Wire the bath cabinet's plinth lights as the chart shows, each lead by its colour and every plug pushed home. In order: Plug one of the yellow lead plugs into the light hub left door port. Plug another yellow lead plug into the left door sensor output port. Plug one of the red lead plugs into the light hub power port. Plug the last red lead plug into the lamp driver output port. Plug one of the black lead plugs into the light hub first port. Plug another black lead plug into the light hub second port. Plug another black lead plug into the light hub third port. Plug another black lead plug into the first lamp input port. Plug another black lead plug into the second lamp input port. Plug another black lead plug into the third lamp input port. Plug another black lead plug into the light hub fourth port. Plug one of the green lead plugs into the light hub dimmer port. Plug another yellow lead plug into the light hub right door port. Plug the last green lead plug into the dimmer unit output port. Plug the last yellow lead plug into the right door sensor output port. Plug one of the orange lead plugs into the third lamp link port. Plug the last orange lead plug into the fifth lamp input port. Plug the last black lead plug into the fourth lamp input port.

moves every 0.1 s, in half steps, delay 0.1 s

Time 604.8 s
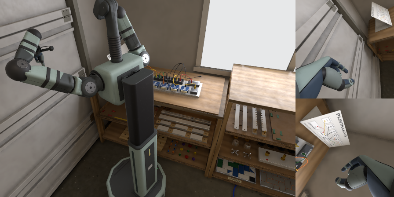C536 R463638645573564525457514589011t512522604i513556605m505537562r492534555e455565553 L340625511500600500549500413011t513477605i513444605m505464562r492466555e366589426

hold
hold
hold
hold
B500500496
B500498489
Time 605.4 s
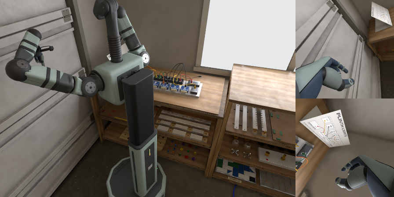C536 R464638645573564525457514589011t512522604i513556605m505536562r492534555e455566554 L340625511500600500549500413011t513477605i513444605m505464562r492466555e366589426

B499497481
B499495473
B499494466
R506500501 B499493458
B498492451
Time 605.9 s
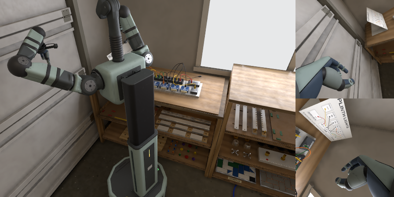C536 R480638646575564518466514593011t512522604i513556605m505537562r492534555e461566555 L345625524500600500540500409011t513477605i513444605m505464562r492466555e363589435

B498491445
B498490439
B498489434
B497488428
B497487424
